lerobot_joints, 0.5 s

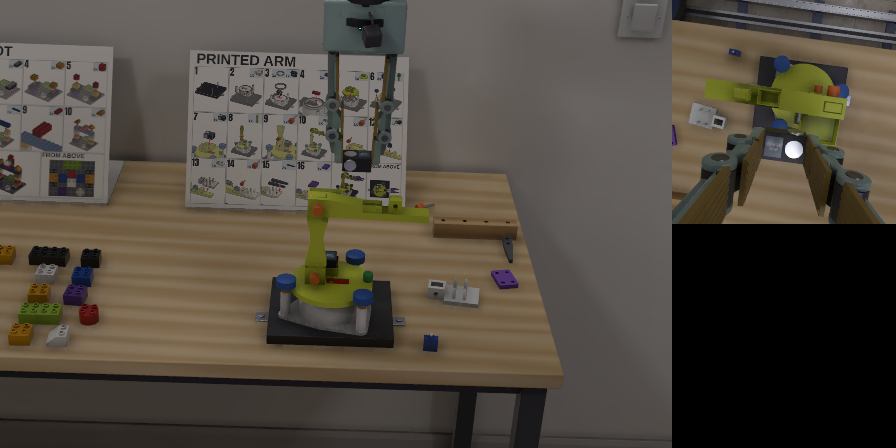R joints 28 35 78 0 67 62, 789 -406 1093, 0 0 -100, 100 -1 0, 44. Torso joints 42. Base. Camera 836 1162 1813, -1 -88 -48, -100 -1 4
{"j1.pos": 28.2, "j2.pos": 35.1, "j3.pos": 78.2, "j4.pos": 0.0, "j5.pos": 66.6, "j6.pos": 62.2, "grip.pos": 25, "t1.pos": 41.9, "forward.pos": 0.0, "left.pos": 0.0, "turn_left.pos": 0.0}

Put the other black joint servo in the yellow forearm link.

{"j1.pos": 26.4, "j2.pos": 39.0, "j3.pos": 74.7, "j4.pos": 0.6, "j5.pos": 65.5, "j6.pos": 63.6, "grip.pos": 18, "t1.pos": 41.9, "forward.pos": 0.0, "left.pos": 0.0, "turn_left.pos": 0.0}
